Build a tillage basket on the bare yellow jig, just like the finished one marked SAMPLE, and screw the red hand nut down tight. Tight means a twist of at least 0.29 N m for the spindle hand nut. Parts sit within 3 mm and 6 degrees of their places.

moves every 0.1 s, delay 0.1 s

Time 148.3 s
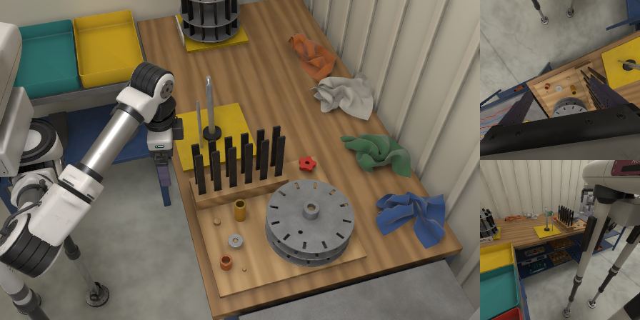C551 R456715429500600500492500600110e406692363

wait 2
R500501500e500499499
Re500497498
Re500494497
Re499493496
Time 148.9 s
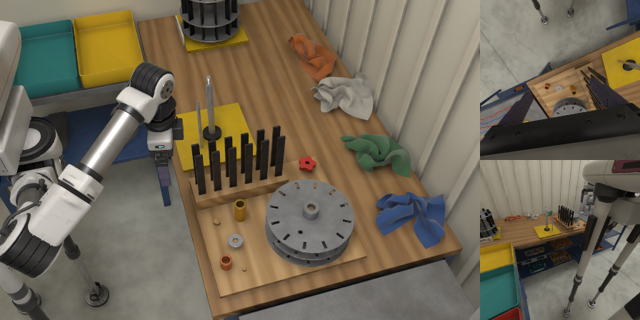C551 R456715429500600500492500600110e406691363

Re499491496
Re499491495
Re500490495
Re500489495
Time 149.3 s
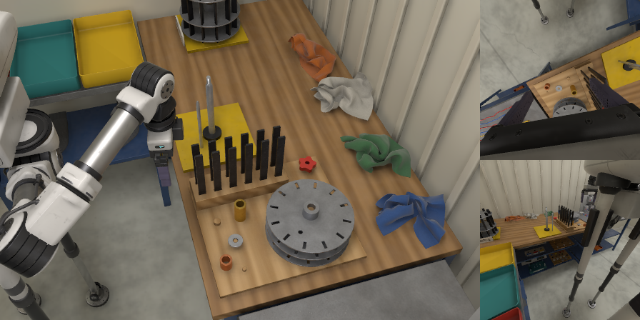C551 R456715429500600500492500600110e406688362

Re499488495
Re499489495
Re500489496
Re500489496
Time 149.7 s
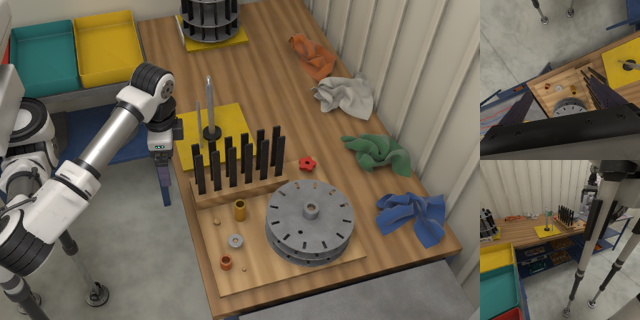C551 R457715429500600500492500600110e406683360

Re500490496
Re499491497
Re499493498
R500499500e500495498
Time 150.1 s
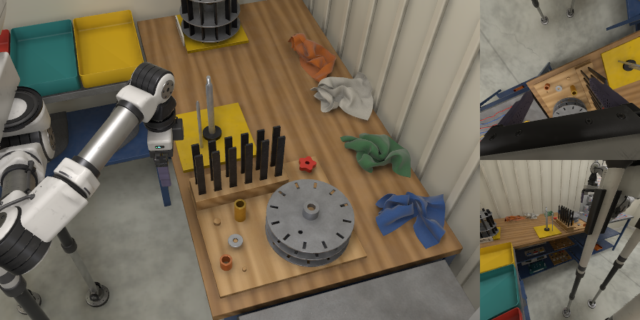C551 R456715429500600500492500600110e406679358

Re500496499
hold
hold
hold
hold
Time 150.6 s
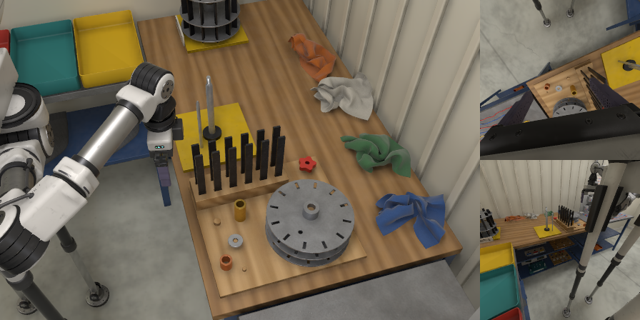C551 R456715429500600500492500600110e405678358

B501501500
B508505500
B521512500
B531518500
B532520500
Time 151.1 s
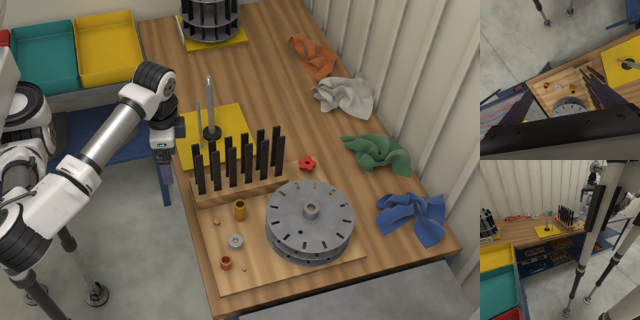C551 R459714431501600500492500600110e409677360

B523514500
hold
hold
hold
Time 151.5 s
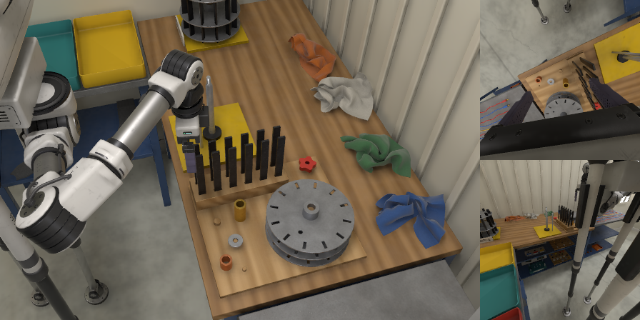C551 R469715438500600500492500600110e418677367

hold
hold
hold
hold
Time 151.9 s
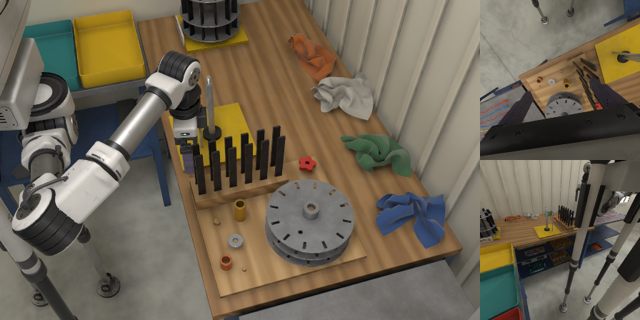C551 R468715437500600500492500600110e417677366

hold
hold
R509501507500509500460
R518502515500519500460
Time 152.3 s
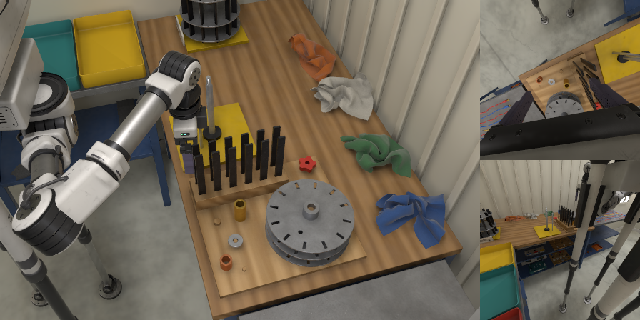C551 R469715437500600500492500600110e418677366

R526502522500530500460
R529502524500537500500e527482520
R529502524500541499468e530489520
R527503523500542499500e533501518
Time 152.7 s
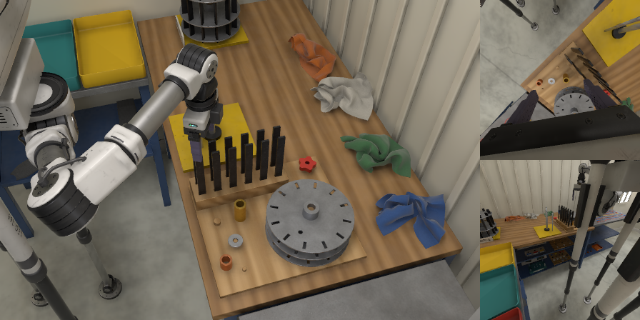C551 R478716445499600500530500596081e426670373

R526503522500542499500e529500518
R525503521500542500500e529504518
R525502521500542499500e526500519
R525502521500542499500e527506518
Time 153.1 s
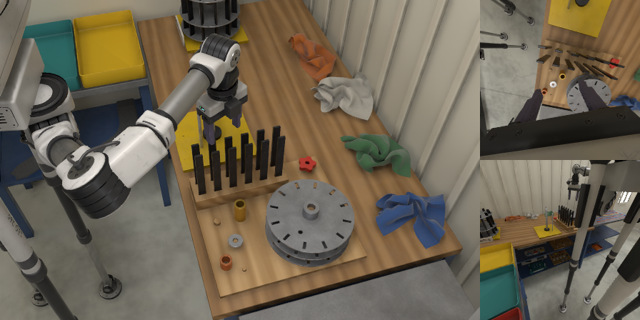C551 R489717454500600500578500563070e439670380

R526502521500542499500e524501520
R526503522500541500500e522497523
R528502524500541499500e525501525
R529502525500540499500e525503526
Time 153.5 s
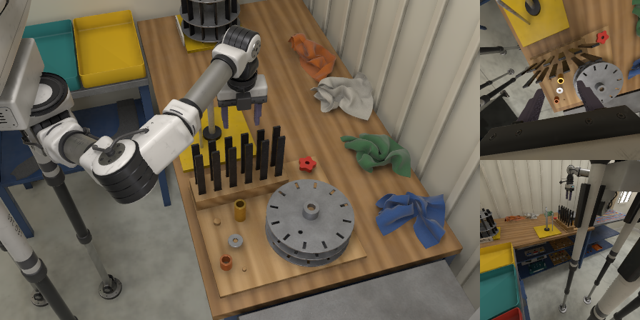C551 R498718462500600500599500516064e449670389

R526503521500532499500
R520502517500523499500
R511500509500512499500
hold
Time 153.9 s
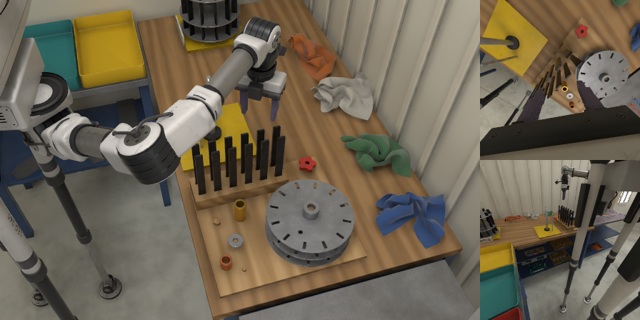C551 R509719471500600500593500463064e458670399

R501500500
hold
R501501499500501500508
R506506493500506500500
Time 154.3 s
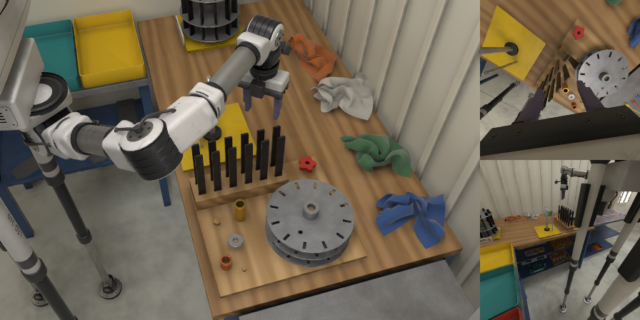C551 R511719472500600500592500460064e458670400

R513512484500512500500
R521520474500522500500
R527525467500531500500
R529527464501537500500
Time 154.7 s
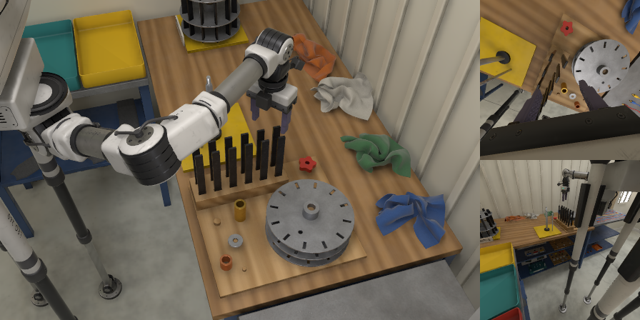C551 R517724465500600500580500440072e458671398

R528526465501539499500
R527525466500540499500
R526525467500540500500
R526527468500540500500
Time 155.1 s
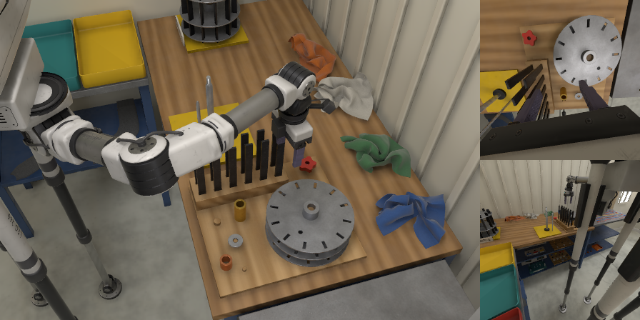C551 R528735451500600501537501407072e457675395

R526529469500540499500
R525533470499539499500
R523537472500537500500
R518539478500532500500
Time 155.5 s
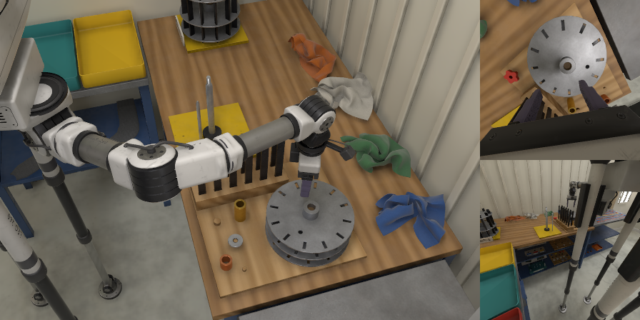C551 R539748438500600501481501402072e459681395

R512539486500525499500
R506533493499514499500
R502527497
R500522500500500500500
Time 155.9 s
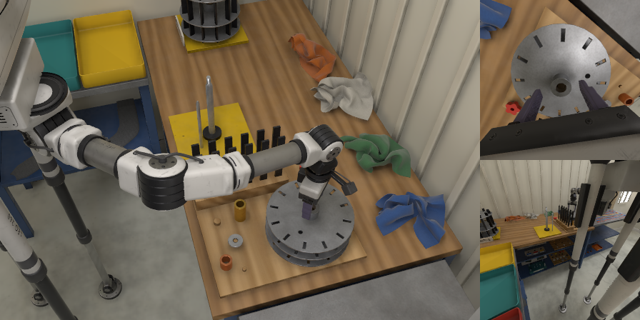C551 R543762433500600501453501412072e462688395

R499519501
R500511500
R500505500
R500500500
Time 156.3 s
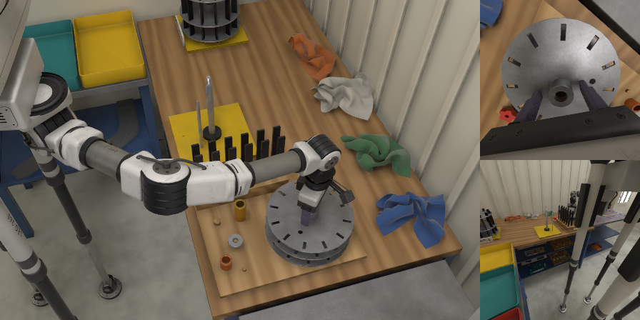C551 R543769433500600501453501412072e463692395

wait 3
R499499500
R498499499500500500460
R499499499500500500460
R500500499500500500460
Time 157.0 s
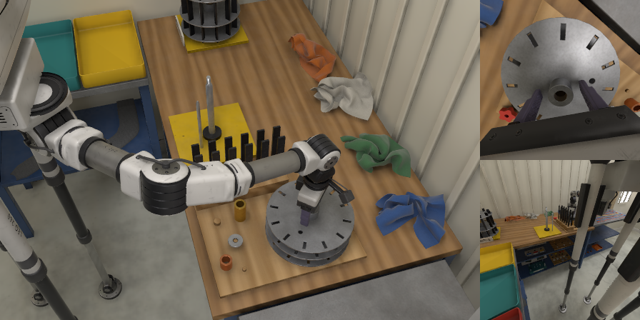C551 R542769433500600501453501411072e462692395

R500500500
hold
R500500500500500500460
R500500500500500500460
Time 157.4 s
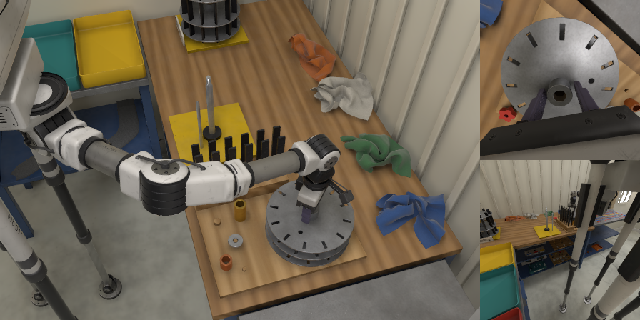C551 R542769433500600501453501411053e462692395

R500500500500500500490
R500500500500500500490
R500500500500500500490
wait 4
R500491500
R500481500
R500469500
R499460501
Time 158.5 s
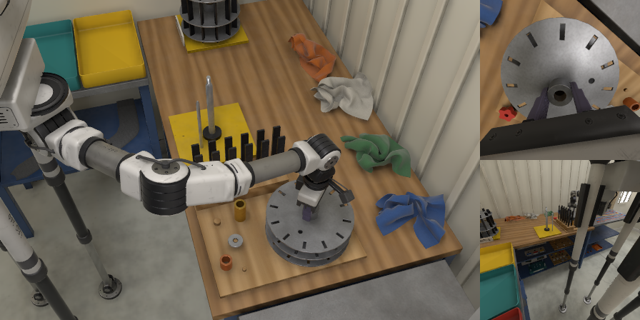C551 R542767433499600501453500411040e462691395

R498447503
R496441506
R492438510
R487442516
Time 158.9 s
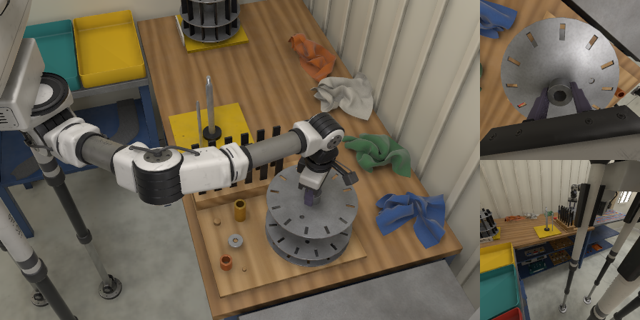C551 R542749434500600501453501411040e460682395

R482446523e493483501
R478452529e494489499
R473460534e497495499
R470466538e497492501
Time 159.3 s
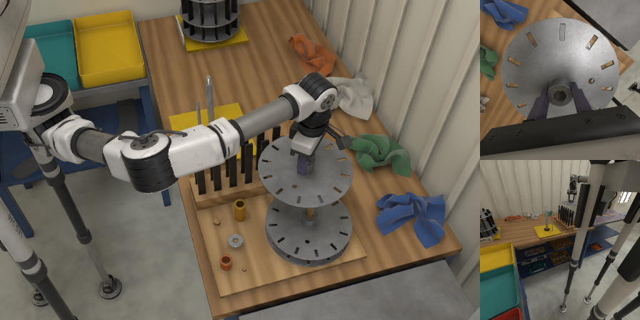C551 R535729442500600501453500412040e457674396

R467474541500501500500e497489504
R466479543e500493505
R464485545e504501505
R464489546501499500500e506500508
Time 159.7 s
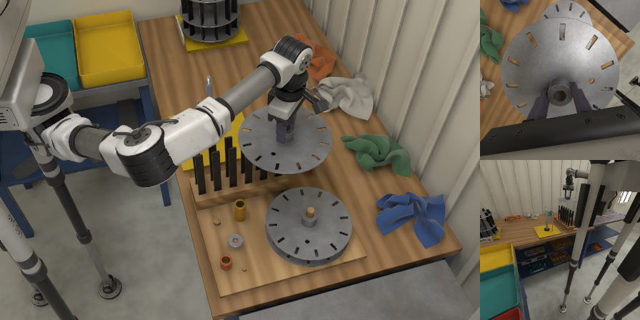C551 R522719458500600500452500412040e457671397

R464493546e505494511
R464496546e507494514
R463498546e513505516
R464499546e515507519
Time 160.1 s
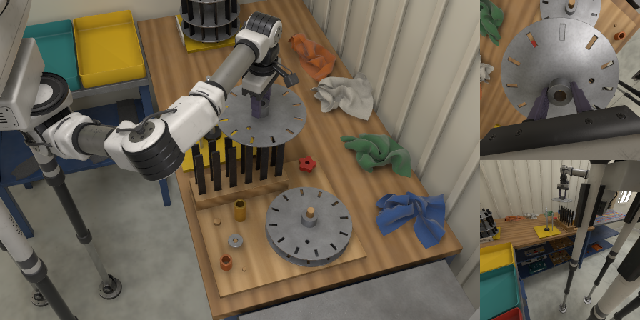C551 R508718476500600500453501412040e459670401

R464499545e513501522
R464499545e510493525
R463499545500500500500e511494528
R464500545e517506532
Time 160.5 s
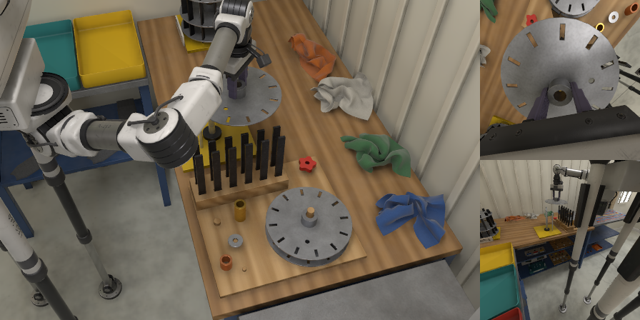C551 R496719492500600501452501412040e465671410

R464502545e517508534
R466504542
R473506533
R482505522
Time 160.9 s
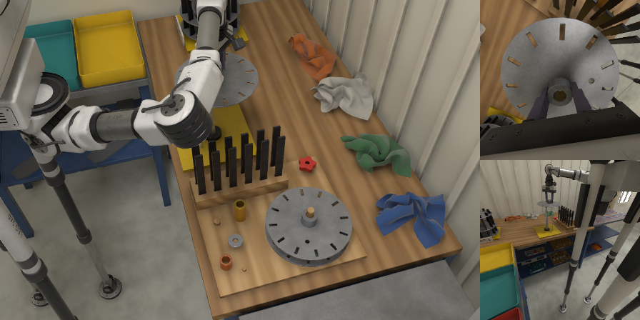C551 R481721511500600500452500412040e471673423

R491502510
R497498503
hold
hold
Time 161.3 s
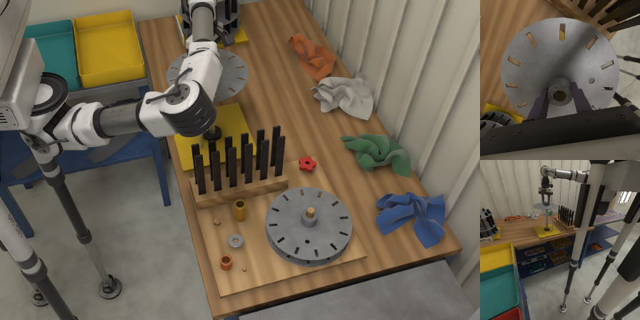C551 R475725519500600500452500412040e472673429

hold
hold
R499495499
hold
R499494499
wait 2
R500500500
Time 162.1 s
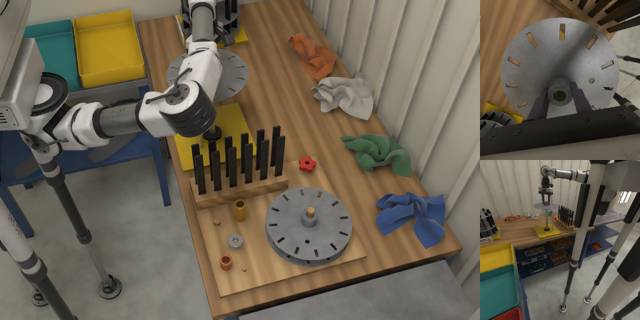C551 R475724519500600500452500412040e472672429

R500504501
R500508501
R499510500
R499514499
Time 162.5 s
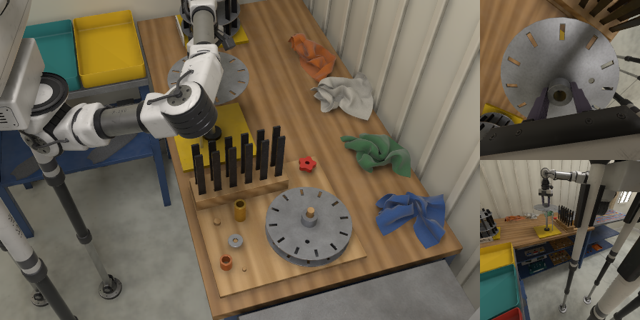C551 R475728519500600500452500412040e473674429

R499517499
R500517499
R499517500
R499517500500500499500
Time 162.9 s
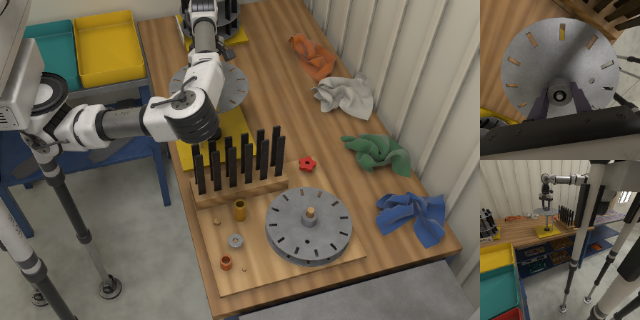C551 R475737519500600500452501412040e474677428

R499515500499500497500
R500509499496500492500
R501503499493500488500e499488516
R501500499491500484500e500489521
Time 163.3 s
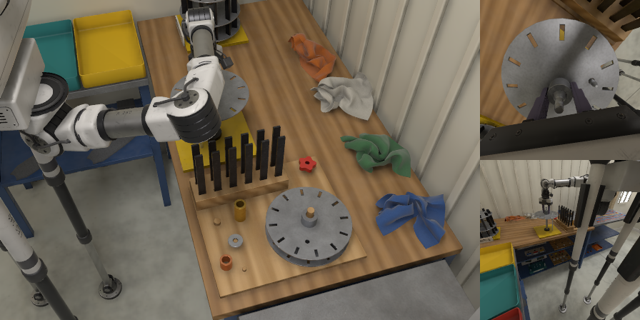C551 R475744519507600497452501412040e474678430

R501501499490500482500e503497524
R501502499490500481500
R500502499490500481500
R500501499490500481500
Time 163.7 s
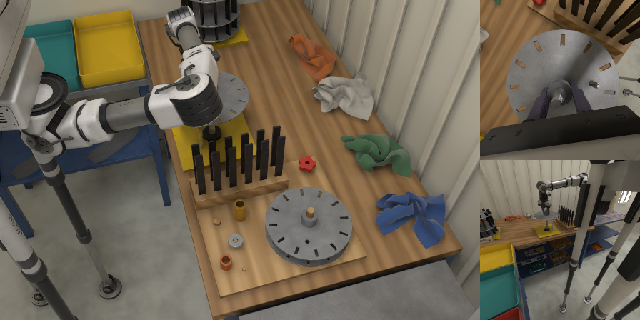C551 R476746519527595486452501412040e475676439

R500503499490499481500
R500507499490499482500
R500510499490499481500
R500512499490500481500
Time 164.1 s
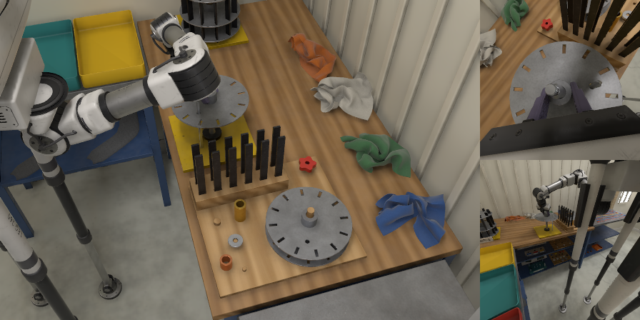C551 R476749518552581472452500412040e474671452

R500512499490500481500
R500513499491500484500
R500515500493499487500e495509533
R499522500497499494500e498512522
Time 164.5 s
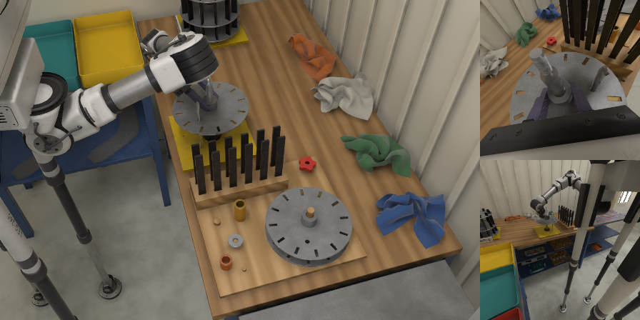C551 R477756518568563463452501412040e472674468

R499528500500499499500e502516511
R499531500e504521508
R499531500500500500500e503522510
R499530500e502521511
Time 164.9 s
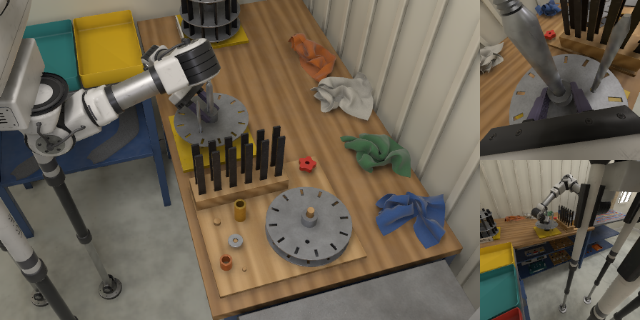C551 R477769518569562463453501412040e473681474

R499528500e502521509
R499519500e501515507
R499511500e500509505
Re499502503
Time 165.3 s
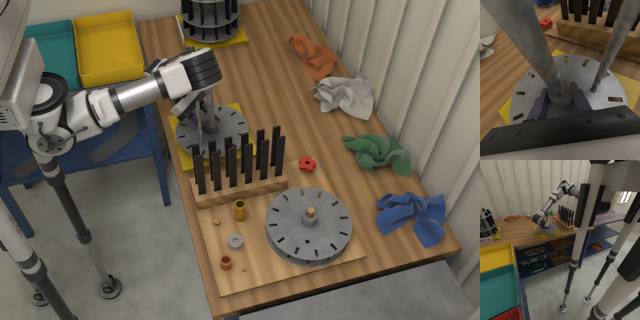C551 R477780518569562463452501412040e474689478

R499498500
hold
hold
R500501499500500500516
hold
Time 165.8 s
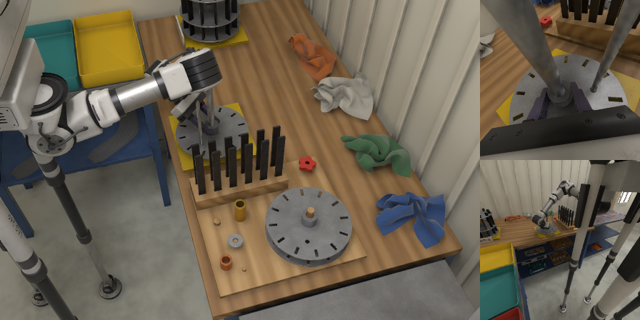C551 R477781518569562463452501412040e474690478

hold
hold
hold
hold
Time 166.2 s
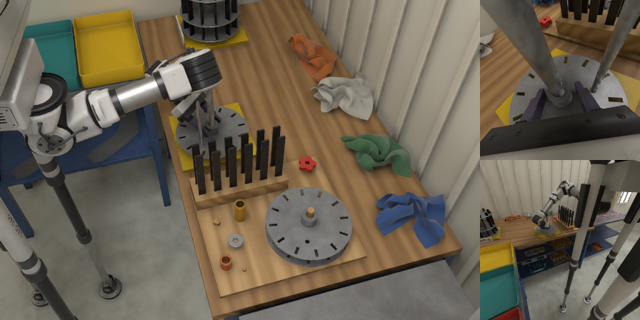C551 R477781518569562463452500412056e474690478

hold
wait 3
R500500501
hold
hold
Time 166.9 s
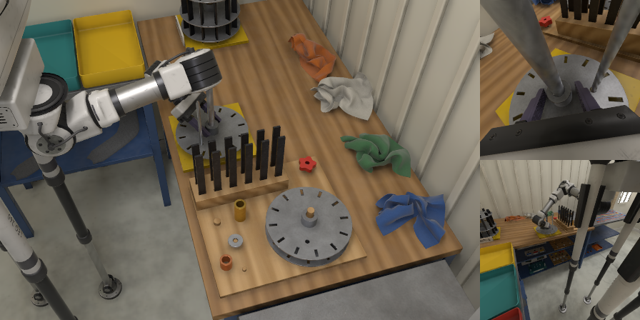C551 R477781518569562463452501412056e474690478

hold
R493491504
R485480508500500500503
R483465509
R486454507
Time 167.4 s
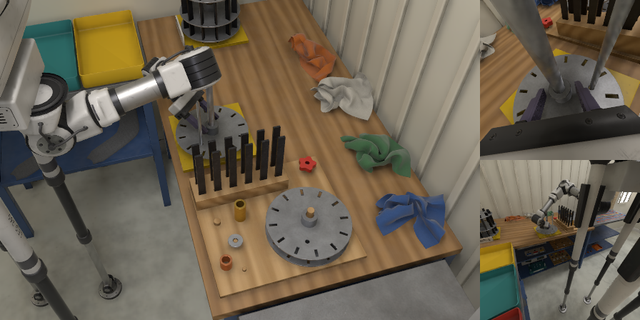C551 R474778519569562463452501412056e473689479

R489446504
R491444501
R493443499
R494442497
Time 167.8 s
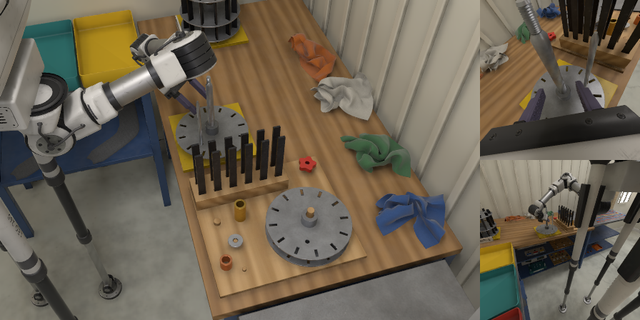C551 R469757521569562463453501412059e470676477

R495443492
R495445486500501500500
R498453477501502502500
R502463468502503504500e496478453
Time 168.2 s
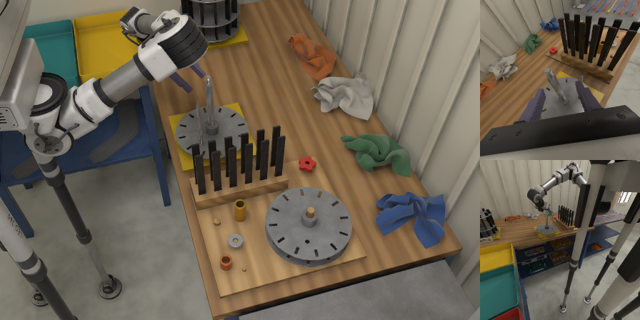C551 R467734518569562463453501412059e466661468

R507481458504505507500e501490442
R510496450505507509500e502500435
R511506446506507510500e500507429
R511508445506508511500e496512425
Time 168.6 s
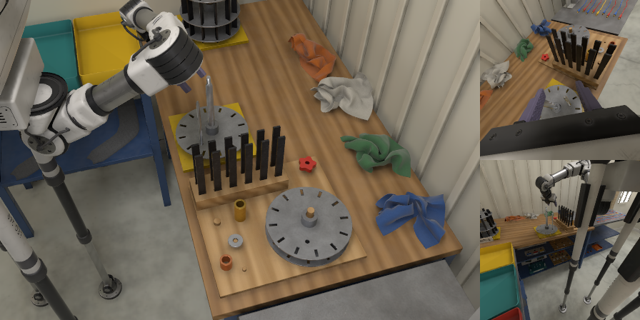C551 R468724505563568463449501414059e466656445

R511508446507508511500e491517422
R512508446508508512500
R511508446509509512500
R511509446510509512500
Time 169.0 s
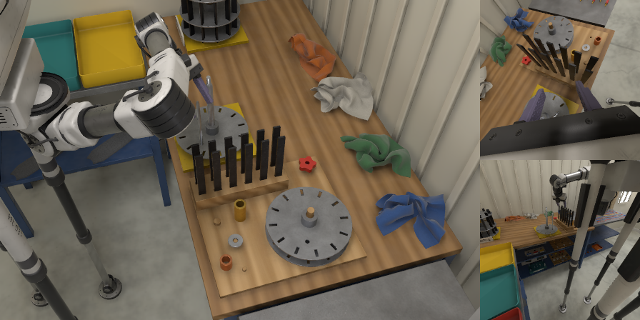C551 R473728480545582465439501421059e462663413

R511509446510509511500
R511509447510509511500
R511511447511509511500e458536446
R511513447511509510500e453527454
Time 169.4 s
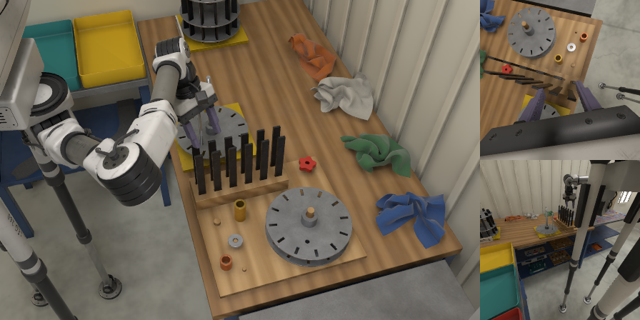C551 R477731458527593474429501430059e447674385

R511515447511509510500e450515463
R510517449510508509500e455517470
R510520450510507508500
R511524451509507507500
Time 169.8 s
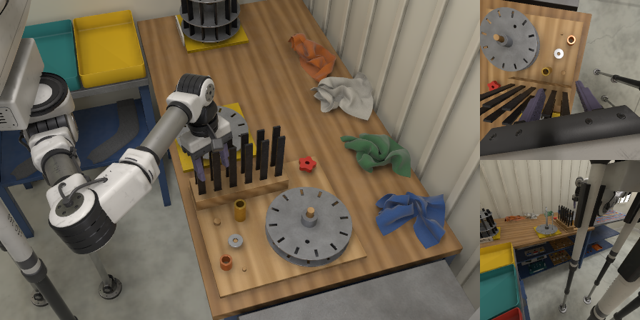C551 R482737437511598487421501439059e428684368

R510528453509507506500
R509533456508506505500
R509539460505504503500
R508544465
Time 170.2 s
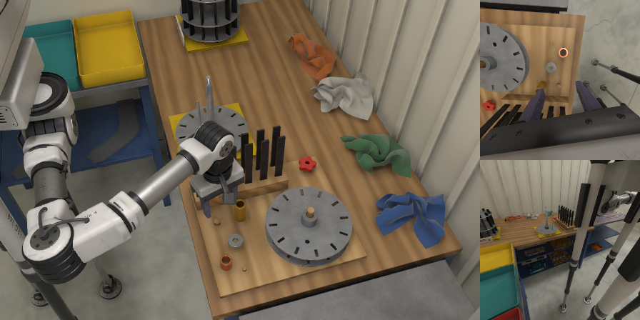C551 R486748418501600500416501446059e416696361

R506549473
R504551481499500500500
R502543489e498524500
R501531495
